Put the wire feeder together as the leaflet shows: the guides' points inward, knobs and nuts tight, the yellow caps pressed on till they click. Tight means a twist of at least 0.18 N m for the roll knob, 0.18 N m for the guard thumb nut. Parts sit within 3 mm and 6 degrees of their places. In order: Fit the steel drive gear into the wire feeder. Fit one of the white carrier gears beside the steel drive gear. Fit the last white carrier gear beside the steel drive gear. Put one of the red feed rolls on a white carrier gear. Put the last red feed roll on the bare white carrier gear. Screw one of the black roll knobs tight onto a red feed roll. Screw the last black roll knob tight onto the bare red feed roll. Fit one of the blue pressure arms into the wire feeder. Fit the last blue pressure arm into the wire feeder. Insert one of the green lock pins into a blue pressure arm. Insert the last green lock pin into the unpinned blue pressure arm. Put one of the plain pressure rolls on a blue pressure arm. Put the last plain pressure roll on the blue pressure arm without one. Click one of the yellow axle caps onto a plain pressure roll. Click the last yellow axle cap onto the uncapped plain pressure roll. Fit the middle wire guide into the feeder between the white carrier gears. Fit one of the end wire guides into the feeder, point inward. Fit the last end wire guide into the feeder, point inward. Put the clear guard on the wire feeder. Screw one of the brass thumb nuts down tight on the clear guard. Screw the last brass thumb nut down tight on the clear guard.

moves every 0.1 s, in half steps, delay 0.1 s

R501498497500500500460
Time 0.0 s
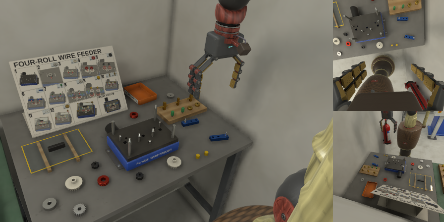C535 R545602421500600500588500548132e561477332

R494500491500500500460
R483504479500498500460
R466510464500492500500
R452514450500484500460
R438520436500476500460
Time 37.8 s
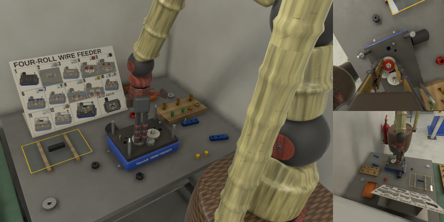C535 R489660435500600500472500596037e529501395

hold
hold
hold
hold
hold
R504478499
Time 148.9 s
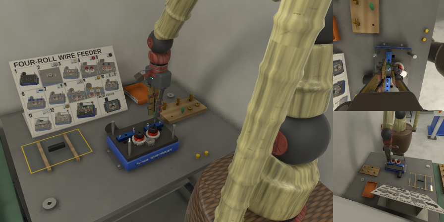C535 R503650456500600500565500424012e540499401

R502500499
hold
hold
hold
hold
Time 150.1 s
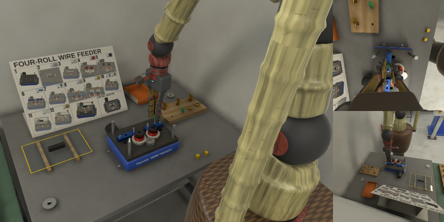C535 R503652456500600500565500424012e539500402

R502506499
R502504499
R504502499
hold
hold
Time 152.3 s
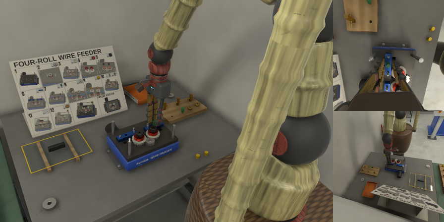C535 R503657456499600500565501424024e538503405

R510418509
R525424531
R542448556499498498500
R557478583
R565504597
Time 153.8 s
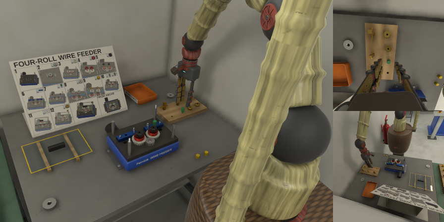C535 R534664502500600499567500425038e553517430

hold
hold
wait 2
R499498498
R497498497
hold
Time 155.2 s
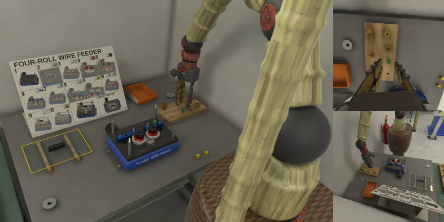C535 R534665501500600500567500425038e553519431

R501526497500500500469
R501516497
R501508497
R501502497
hold
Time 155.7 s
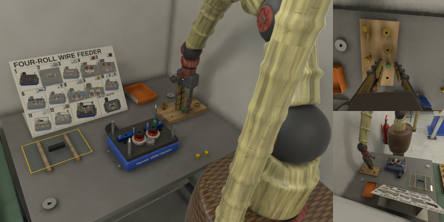C535 R534672501500600500567500425032e552523434

hold
hold
hold
hold
R499482498
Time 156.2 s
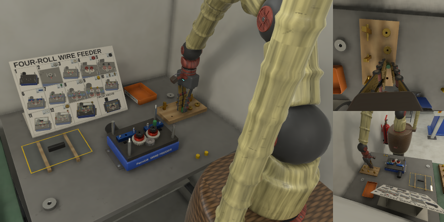C535 R534672501500600500567500425012e552523434

R499468498
R499458498
R500456496
R495442493
R487428484
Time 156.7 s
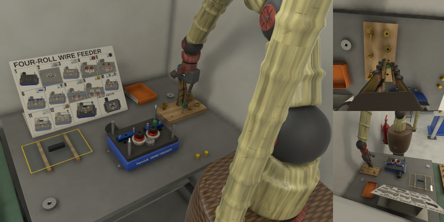C535 R534665501500600501567500425012e553518431

R468420463500502500500
R451422442500506500500
R440424431500506500500
R437426428497506499500
R439432429497508499500
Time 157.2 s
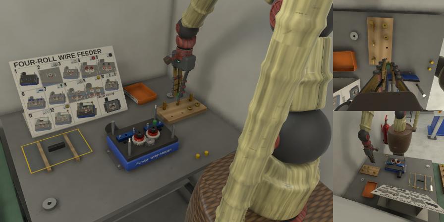C535 R524646491500600502564501423012e551504416

R441440433498508501500
R441458433498506501500
R440478431496506501500
R435492425496506501500
R427498419498506501500
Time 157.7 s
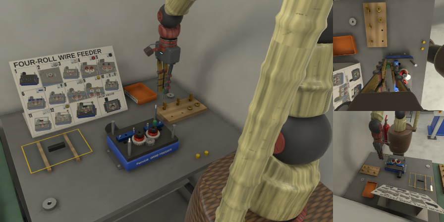C535 R508633472501600501559500419012e546494401

R424504412498508501500
R423506410499508503500
R426510411499506503500
R428518417499506503500
R440536431499506503500
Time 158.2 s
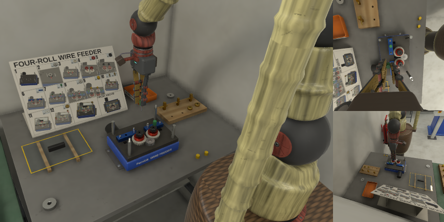C535 R487634449501600501554500416012e538492391

R456556449499506503500
R476562473
R492556490
R501540497
R504522499
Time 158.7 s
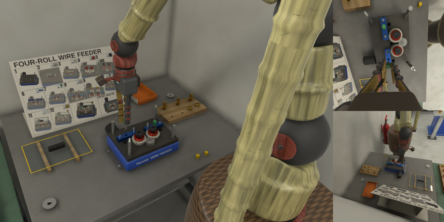C535 R476648438500600500551500414012e528498391

R504506499
R504500499
hold
hold
hold
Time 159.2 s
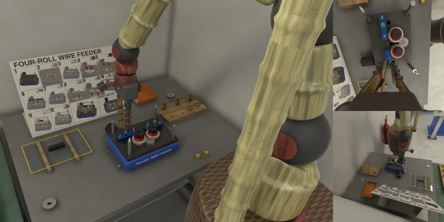C535 R477652438500600500551500414012e527500393

hold
R504496500
hold
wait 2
R502500499
R502502499
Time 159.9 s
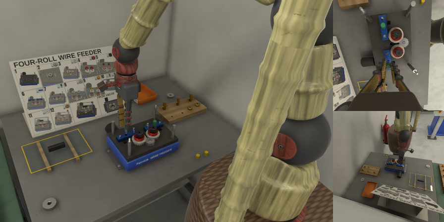C535 R477652438499600500551500414012e527500393

R502506499
R503506501500500500500
R502506499
R502504499
hold
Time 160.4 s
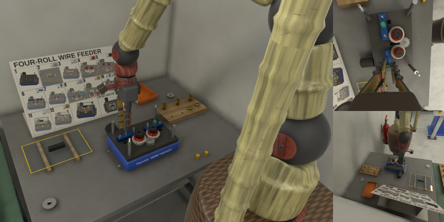C535 R477654438500600500551500414012e526501394

hold
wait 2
R504504499
R504510499
R504514499
R504512499
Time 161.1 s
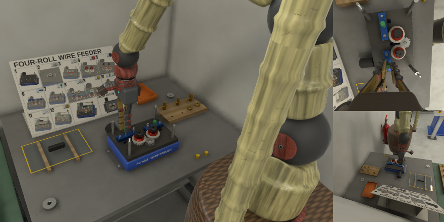C535 R477656438500600500551500414012e525503394

R504512499
R502512499500500500512
R502508499
R502504499
hold
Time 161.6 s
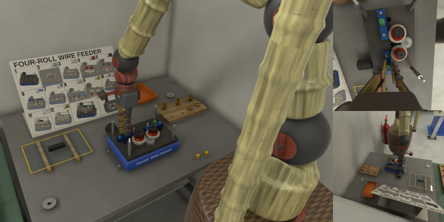C535 R477660438500600500551500414012e523505396

hold
hold
hold
hold
hold
R504480499
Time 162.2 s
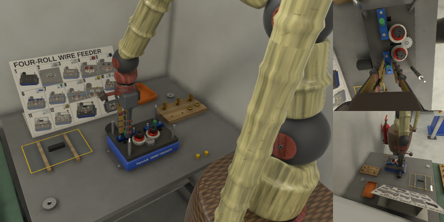C535 R477660438500600500551500414024e523505396

R504460500500500500538
R505438507
R510428515
R522436543500502500500
R532452574500504500500
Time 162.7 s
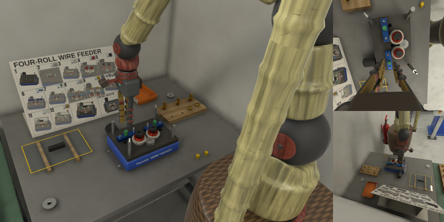C535 R478647441500600500551500414024e528499393

R540468596500504500500
R544478605500506500500
R546486604500506500500
R546488604502506499500
R545494603502506499500
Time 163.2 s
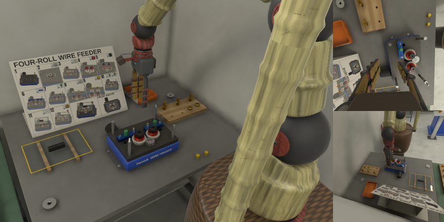C535 R489641467499600499546500411061e535500402

R545502601502506499500
R544518599502504499500
R543534597502504499500
R541542598502506499500
R540544596502506499500
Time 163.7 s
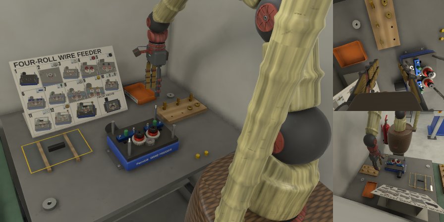C535 R500646495500600499542499409062e538509419

R542544595504506499500
R543542597504506500500
R543544597503506501500
R541544598503506501500
R540544596
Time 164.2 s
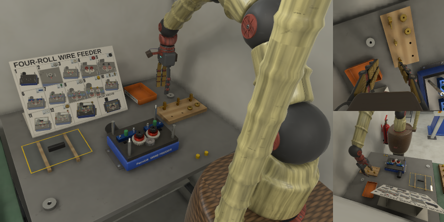C535 R511658521500600499537499407062e541528437

R539542592504504499500
R533540577504504499500
R524538559
R514532535
R506524515
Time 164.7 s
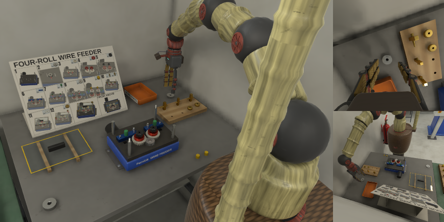C535 R520670543500600499534499406062e545551451

R501512502
hold
hold
hold
hold
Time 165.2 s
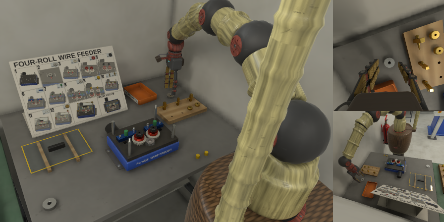C535 R520673544500600500534500406062e546555452

hold
R498496494
R497496493
R498496494
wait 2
R502506495
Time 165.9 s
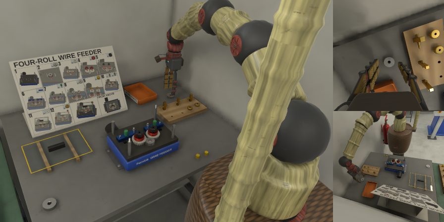C535 R520673543500600501534500406062e545554452

R504514494
R504520494
R503516497500500500467
R501514497
R499510498
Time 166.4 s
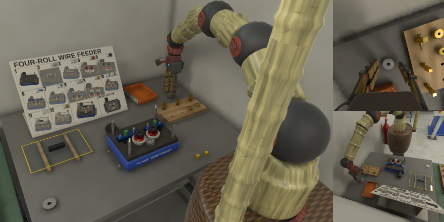C535 R520677543500600500534500406062e545557453

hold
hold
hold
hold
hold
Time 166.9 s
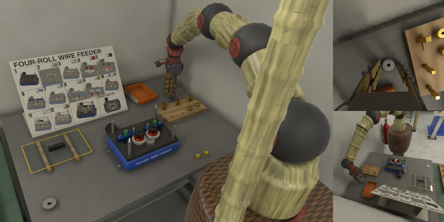C535 R520679543500600500534500406048e545558453

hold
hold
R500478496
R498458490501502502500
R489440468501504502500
